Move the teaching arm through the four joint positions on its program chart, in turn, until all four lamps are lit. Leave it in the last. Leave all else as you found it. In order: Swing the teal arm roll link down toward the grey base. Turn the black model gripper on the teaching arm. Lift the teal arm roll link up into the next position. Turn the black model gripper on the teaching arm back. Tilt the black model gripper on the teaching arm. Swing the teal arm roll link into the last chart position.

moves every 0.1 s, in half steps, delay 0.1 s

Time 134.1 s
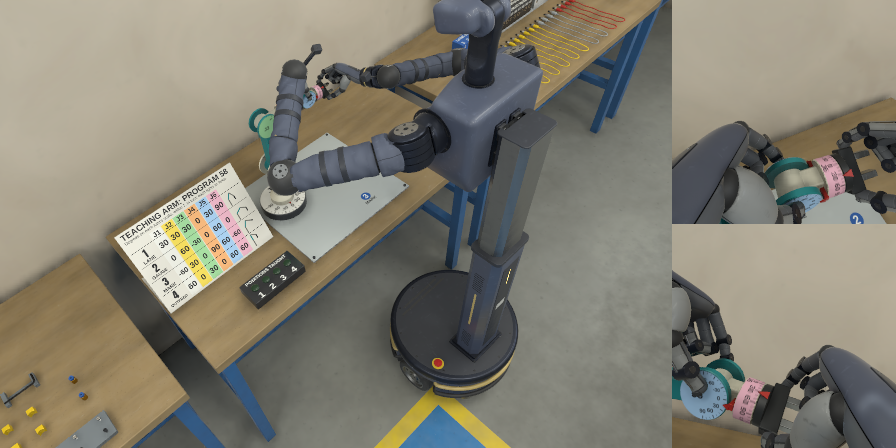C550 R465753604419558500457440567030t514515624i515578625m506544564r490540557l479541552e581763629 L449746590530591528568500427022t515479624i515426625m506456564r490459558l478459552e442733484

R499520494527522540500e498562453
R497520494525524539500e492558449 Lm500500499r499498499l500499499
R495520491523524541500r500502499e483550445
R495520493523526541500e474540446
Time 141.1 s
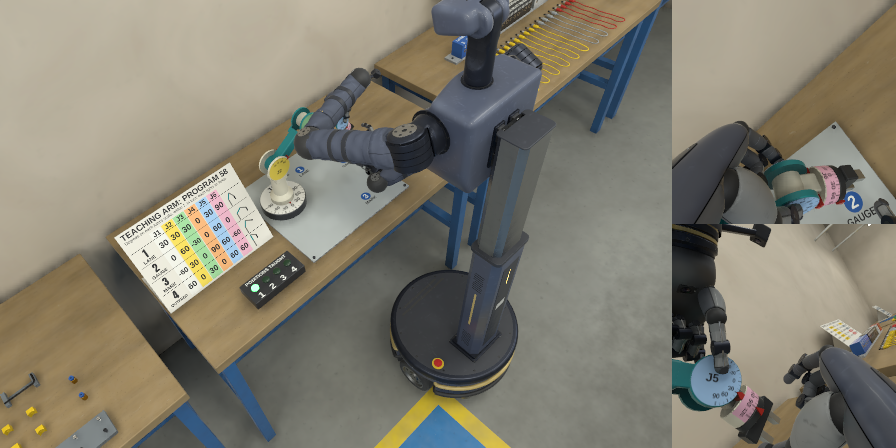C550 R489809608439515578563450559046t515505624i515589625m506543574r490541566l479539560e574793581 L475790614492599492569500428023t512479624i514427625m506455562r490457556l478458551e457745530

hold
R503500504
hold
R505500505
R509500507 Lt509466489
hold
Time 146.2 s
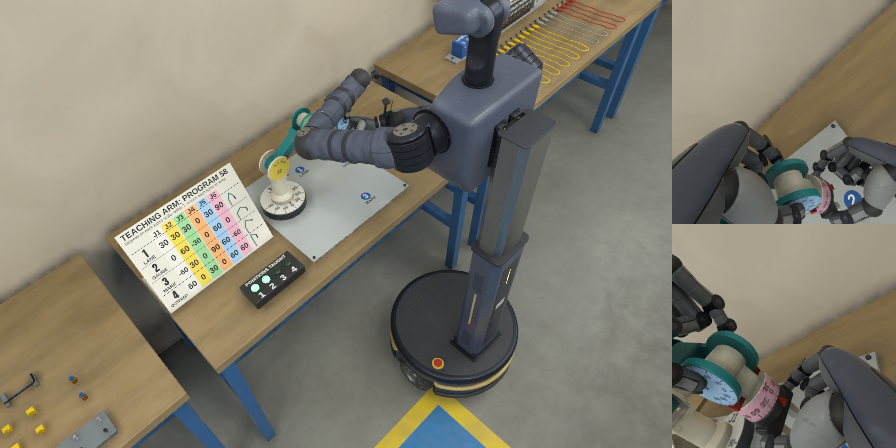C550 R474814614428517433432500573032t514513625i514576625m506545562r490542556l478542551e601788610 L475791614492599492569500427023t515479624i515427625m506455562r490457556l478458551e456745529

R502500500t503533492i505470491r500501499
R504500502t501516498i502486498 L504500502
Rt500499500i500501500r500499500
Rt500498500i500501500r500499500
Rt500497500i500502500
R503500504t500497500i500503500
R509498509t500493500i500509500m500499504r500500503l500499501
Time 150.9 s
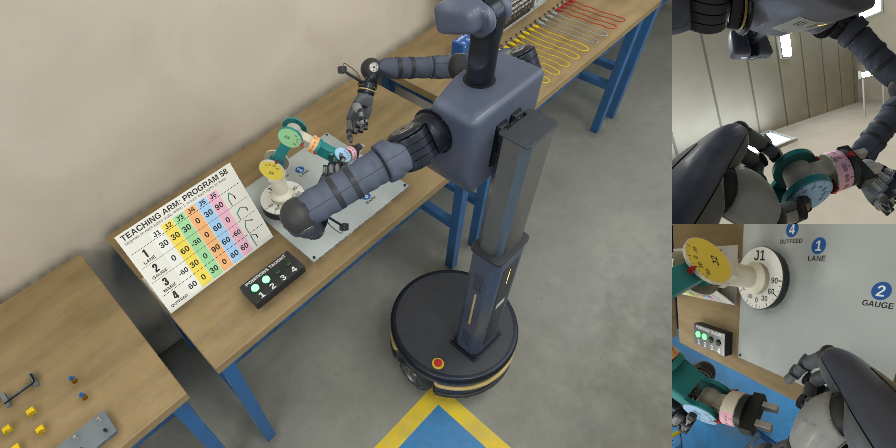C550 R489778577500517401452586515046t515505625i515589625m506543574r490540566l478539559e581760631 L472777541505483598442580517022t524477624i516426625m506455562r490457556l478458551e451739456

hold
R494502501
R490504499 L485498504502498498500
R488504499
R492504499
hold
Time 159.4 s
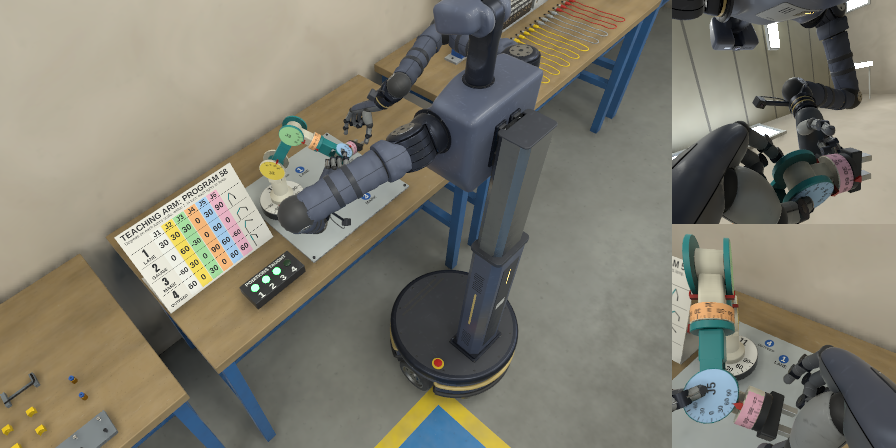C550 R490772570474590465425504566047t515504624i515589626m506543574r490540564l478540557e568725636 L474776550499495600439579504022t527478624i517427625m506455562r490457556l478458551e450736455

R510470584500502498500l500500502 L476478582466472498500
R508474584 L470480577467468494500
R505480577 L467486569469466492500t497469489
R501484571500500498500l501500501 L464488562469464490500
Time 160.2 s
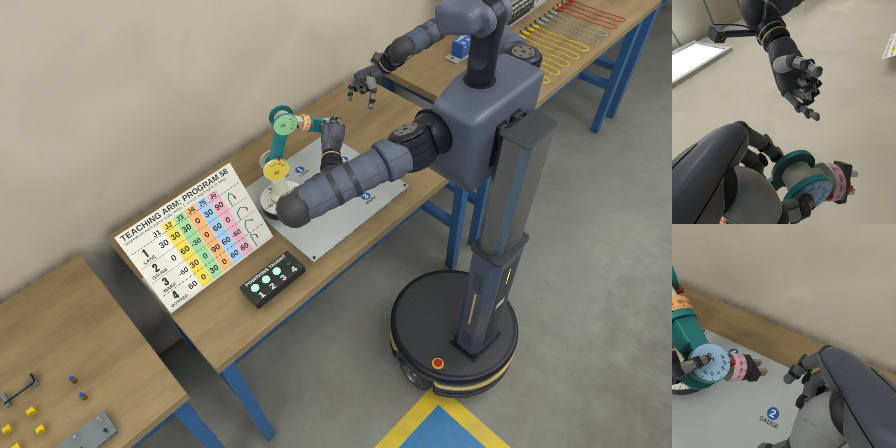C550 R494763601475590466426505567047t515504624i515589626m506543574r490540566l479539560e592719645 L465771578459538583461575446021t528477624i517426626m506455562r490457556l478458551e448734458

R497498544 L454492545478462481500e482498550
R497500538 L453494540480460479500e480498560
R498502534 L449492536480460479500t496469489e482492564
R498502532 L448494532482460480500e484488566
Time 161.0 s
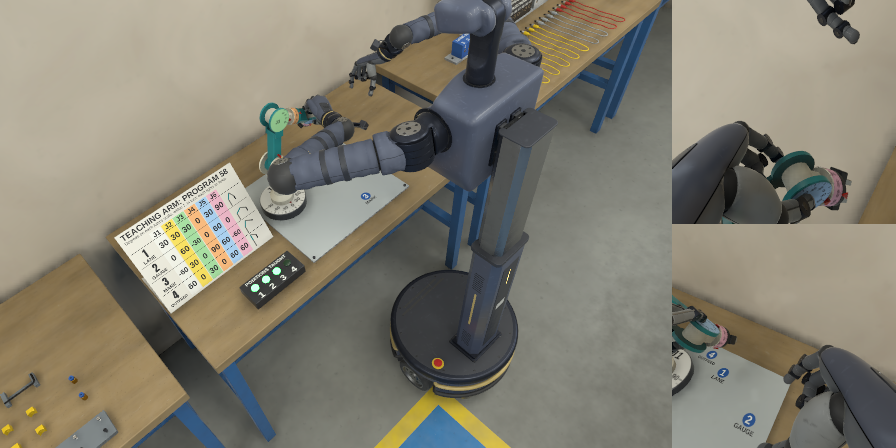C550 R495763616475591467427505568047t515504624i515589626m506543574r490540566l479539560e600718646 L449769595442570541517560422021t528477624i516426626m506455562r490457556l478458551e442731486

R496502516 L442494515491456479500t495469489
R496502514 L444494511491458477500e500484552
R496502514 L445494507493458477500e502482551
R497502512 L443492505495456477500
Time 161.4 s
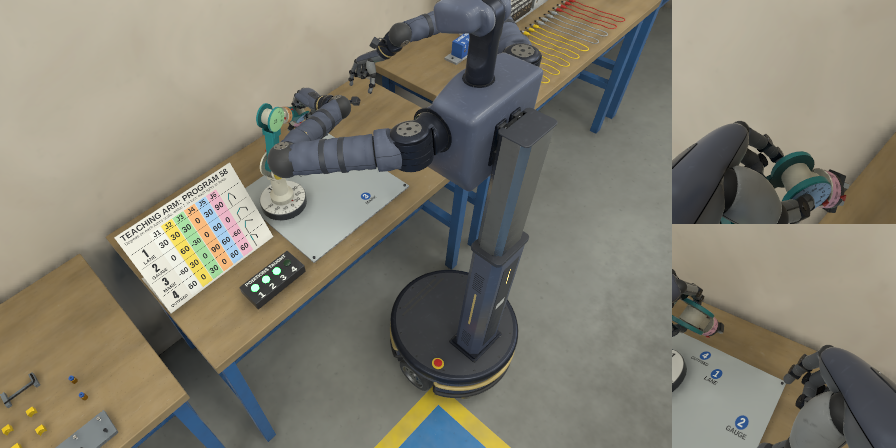C550 R495764621475591467427505568047t515504624i515589626m506543574r490540566l479539560e602719647 L440768599446582520548549428022t527477624i516426625m506455562r490457556l478458551e442729498

R499502508 L443494501495456477500
R497502506 L444496497497458477500
R497502506 L444496493497458477500
R498500504 L445496491499456478500t494468489
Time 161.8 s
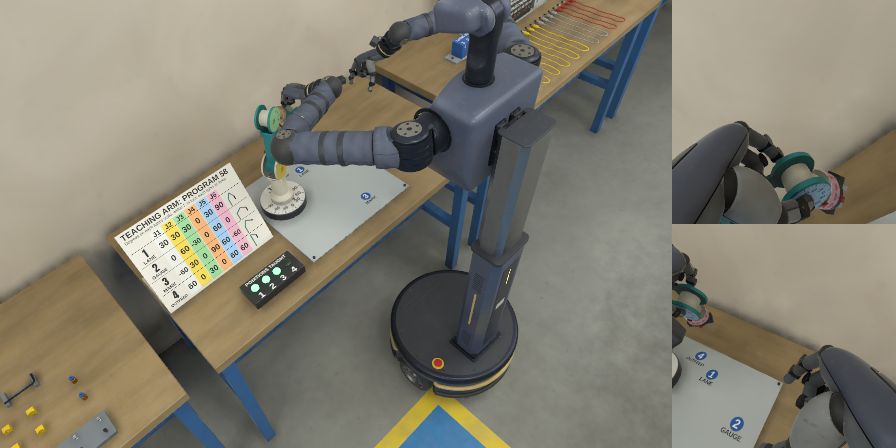C550 R495765624475591467427505568047t515504624i515589626m506543574r490540566l479539560e603719647 L431768601457590503574537444022t527478624i516426625m506455562r490457556l478458551e444728508

R498500502 L445496489501456478500
R500500502 L447496485501456478500
R500500502 L448496481501458478500e507492525
R500500500 L450496480503458478500e507490525
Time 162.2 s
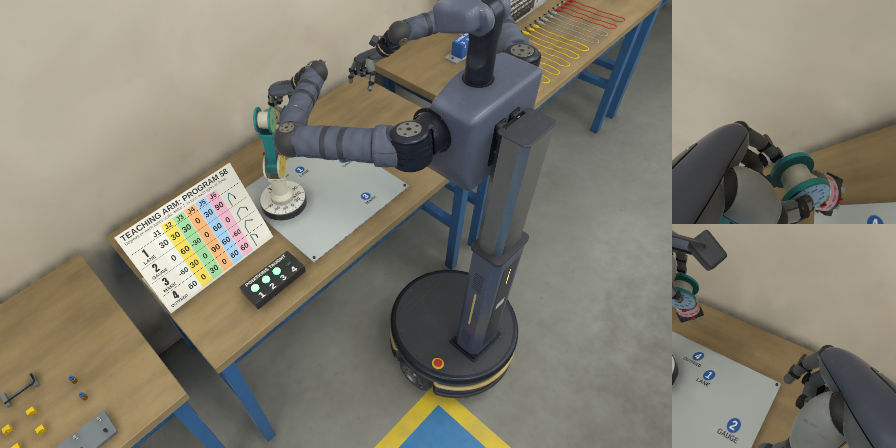C550 R495765626475591467427505568047t515504624i515589626m506543574r490540566l479539560e603719647 L422767601473596493592524468022t526478624i516426625m506455562r490457556l478458551e446727515

R500500498 L451496476503456478500
R498498498 L455496474505458478500
R498498498 L459496473504462482500
R500498496 L467498474504468484500
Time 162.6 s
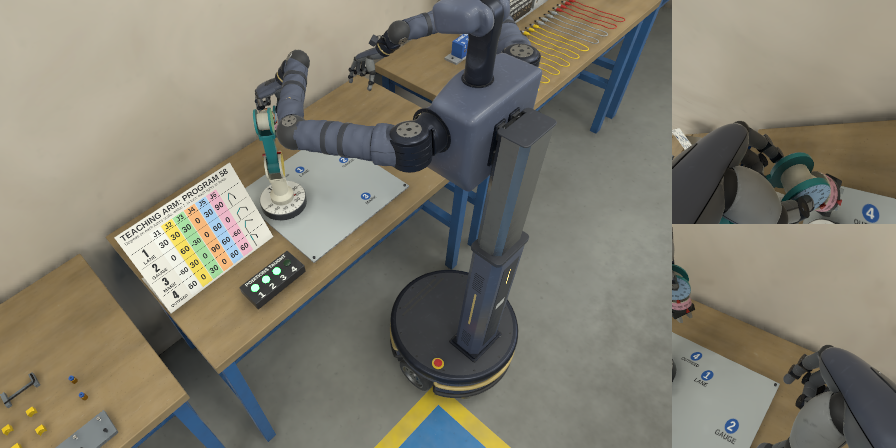C550 R494766627475591467427505568047t515504624i515589626m506543574r490540566l479539560e603720647 L414767599490599490599510496022t526478624i516426625m506455562r490457556l478458551e448727520

L475498477503474488500
L483498478501482492500
L490496481500490496500
L496496483
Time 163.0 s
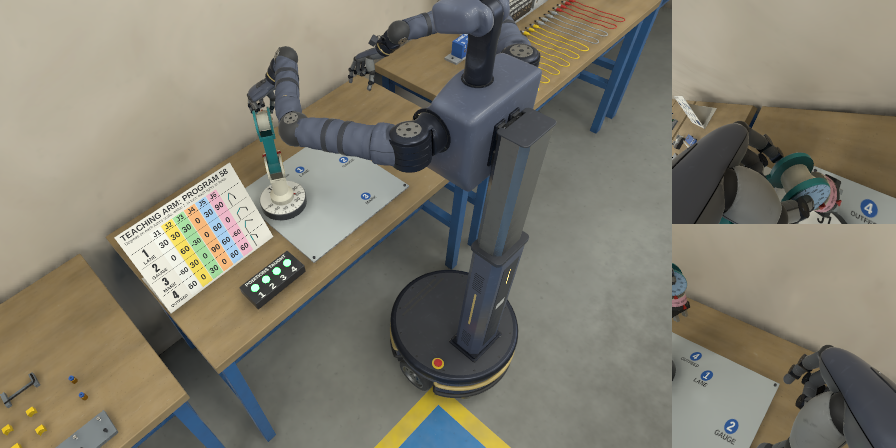C550 R495766627475591467427505568047t515504624i515589626m506543574r490540566l479539560e603720647 L411767597498600491600503508022t526478624i516426625m506455562r490457556l478458551e449726523

R501496494
Lt494468488
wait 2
R503496492
R505494491
R505492489
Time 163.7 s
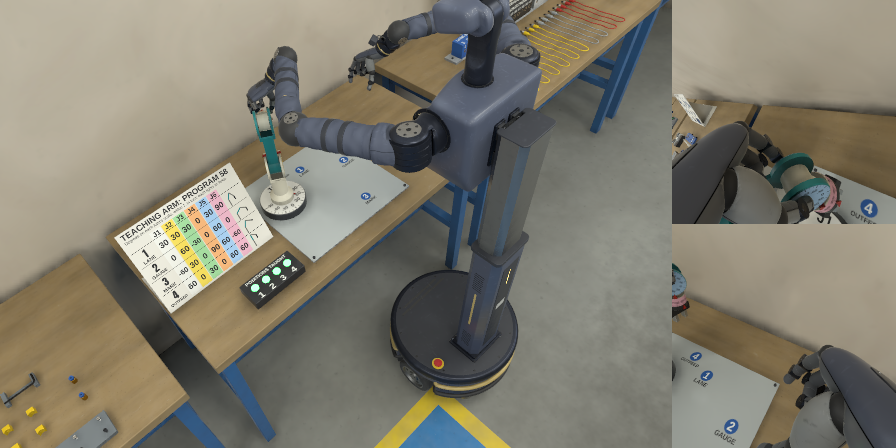C550 R495766627475591467427505568047t515504624i515589626m506543574r490540566l479539560e604720647 L411767597498600491600503508022t526478624i516427625m506455562r490457556l478458551e449726523

hold
R503496492500500498500 Lt493468489i504534488
hold
hold
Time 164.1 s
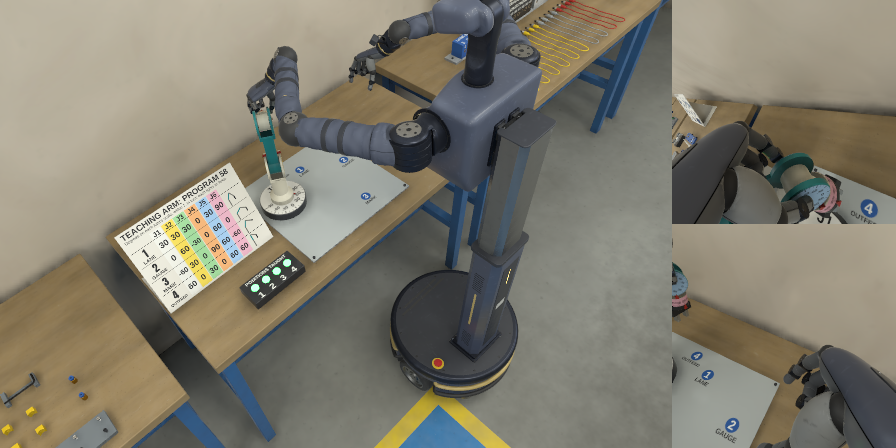C550 R495765626476591467427506568047t515504624i515589626m506543574r490540566l479539560e604719647 L411767597497600491600503508022t526478624i518426626m506455562r490457556l478458551e449726523

L501498494t497472492i501531490
L504498500t496486497i500514497
L504498500t500501500i501500500
Lt501502500i502498500
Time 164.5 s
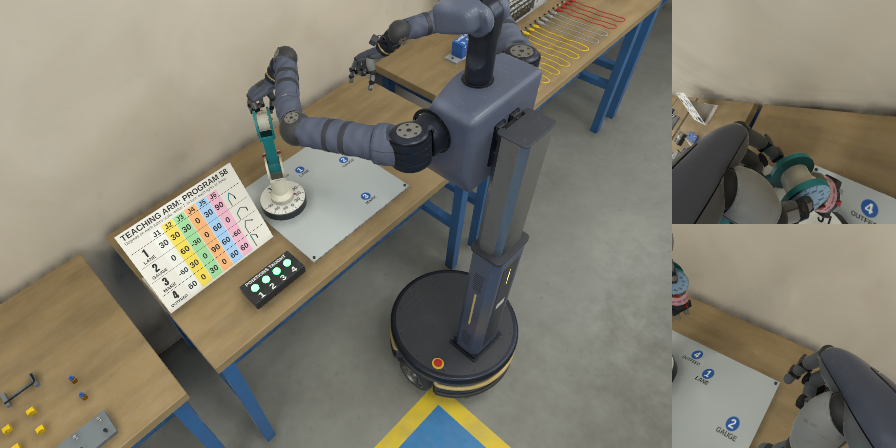C550 R495765625476591467427506568047t515504624i515589626m506543574r490540566l479539560e603719647 L411767598498600491600503509023t525479624i517426626m506455562r490457556l478458551e449726524

Lt501503500i501498500
L504498500t500503500i500497500
R502500500 L502494502500502500500t496511500i499491500m500501504r500501502l500501501
L502484502t493511500i498488499m500502507r500502506l501502505
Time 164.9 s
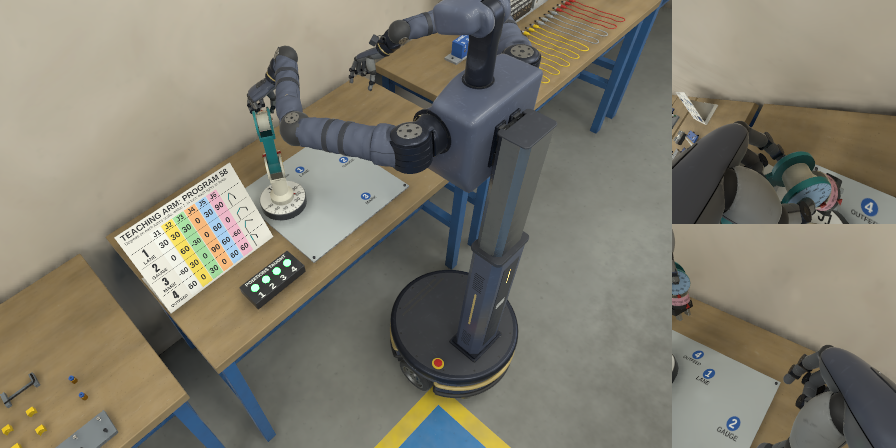C550 R495765625476591467427505568047t515504624i515589626m506543574r490540566l479539560e603719647 L411767597498600491600503509029t526482624i518421626m506455563r490457556l478458551e449726524

L500472502t491508500i497492499m500502508r500501505l500501504
L500464500t493504500i498498500m500500506r500501503l501501506
L493448495t496510500i499493500m500499505r500500502
L485428490t498512500i500491500r500500502l501501504e496460498
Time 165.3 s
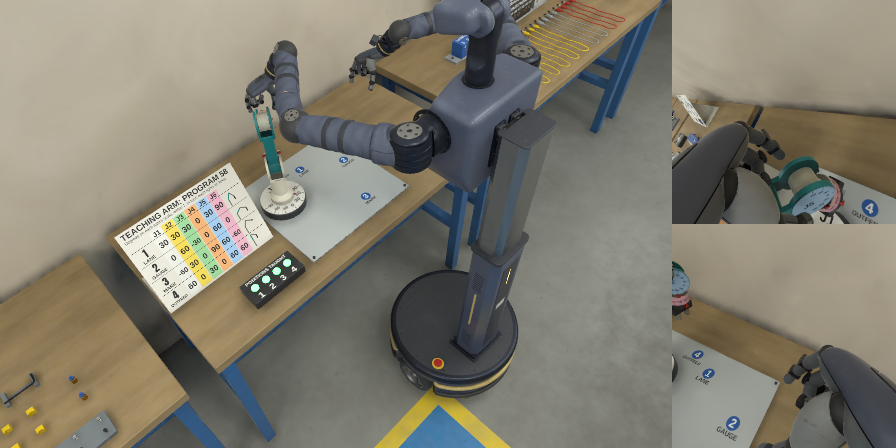C550 R496765625476591467427505568047t515504624i515589626m506543574r490540566l479539560e604719647 L411761598498600491600503508043t517492624i515412625m506457571r490459561l478460556e449723524

L474404479r500500502l500500502e497446496
L467390472t499504500i500497500m500500501r500500502e499442494
L469400472r500500502l500500501e501448494
L476422479r500500502e502458496
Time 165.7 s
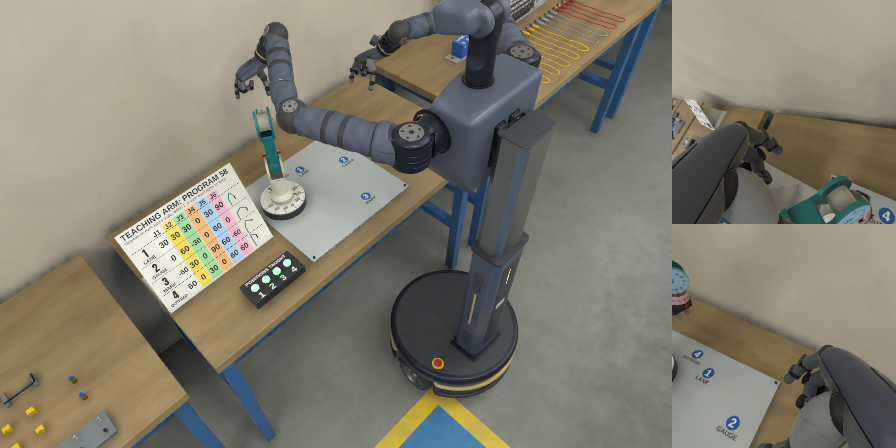C550 R496765625476591467427505568047t515504624i515589626m506543574r490540566l479539560e604719647 L405740593498600491600503508058t515503624i515403625m506456574r490459564l478461559e449711523

L486452486e502472500
L491472493r500501501
L496488498
R498498500 L498494500
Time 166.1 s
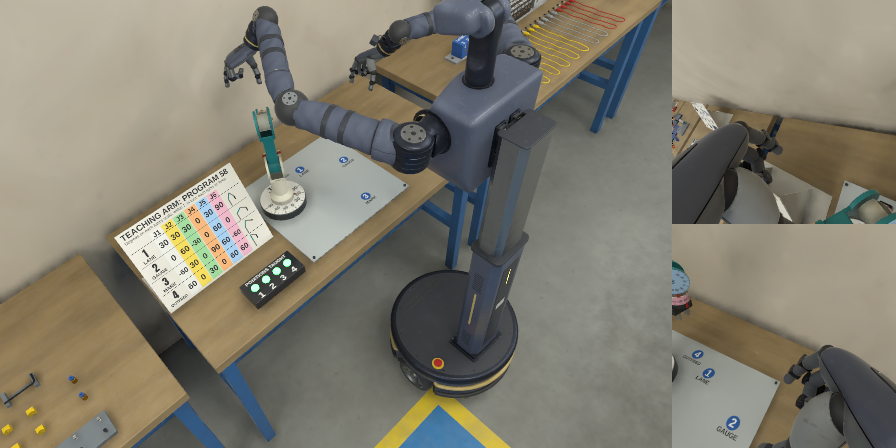C550 R496765625476591467427505568047t515504624i515589626m506543574r490540566l479539560e604719647 L402730591498600491600503508058t515503624i515403625m506456574r490460566l478461560e449707522

hold
hold
hold
hold
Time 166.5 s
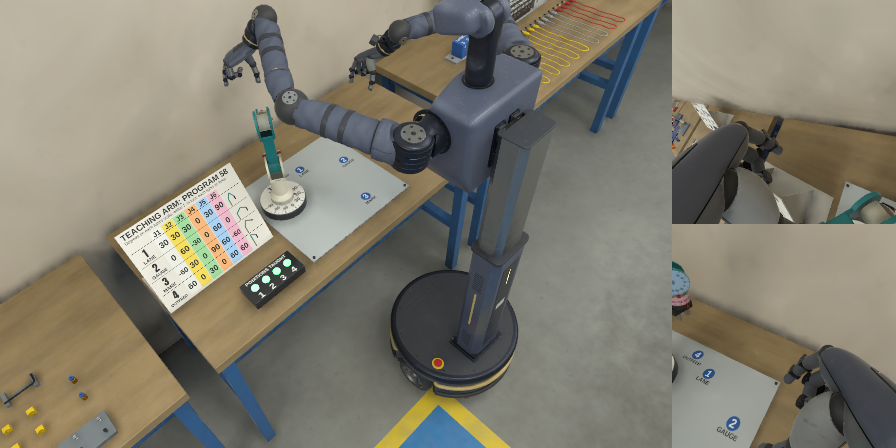C550 R495765625476591467427505568047t515504624i515589626m506543574r490540566l479539560e603719647 L402730590498600491600503508058t515503624i515403625m506456574r490460566l478461560e449707523

hold
hold
hold
hold
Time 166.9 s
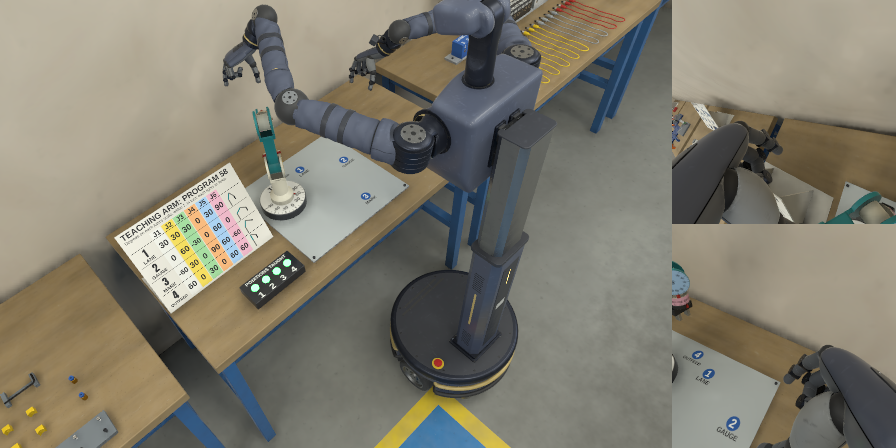C550 R495765625476591467427505568047t515504624i515589626m506543574r490540566l479539560e603719647 L402730591498600491600503508058t515503624i515403625m506456574r490460566l478461560e449707523

hold
hold
hold
hold
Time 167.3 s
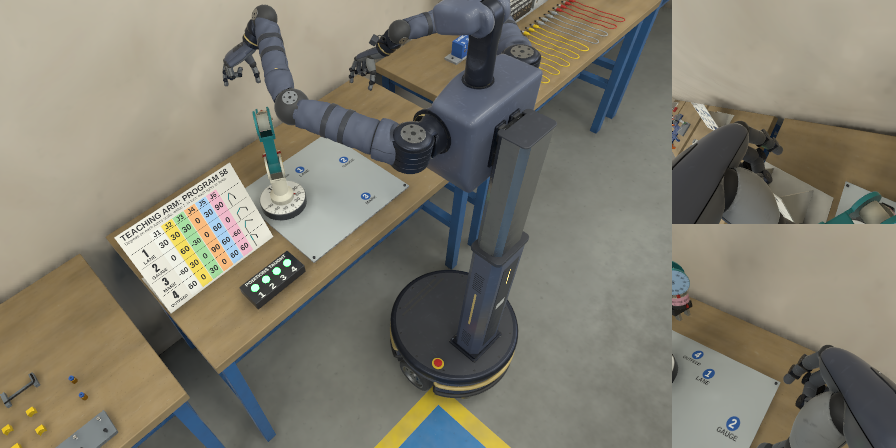C550 R495765625476591467427505568047t515504624i515589626m506543574r490540566l479539560e603719647 L402730591498600491600503508058t515503624i515403625m506456574r490460566l478461560e449707523

done
